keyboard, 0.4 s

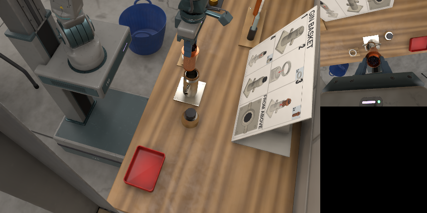R 64 628 558, 0 100 0, -38 0 -92, 38. Camera 889, -4 87 49, 100 4 0

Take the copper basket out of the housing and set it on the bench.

> a53 f28 s44 x10
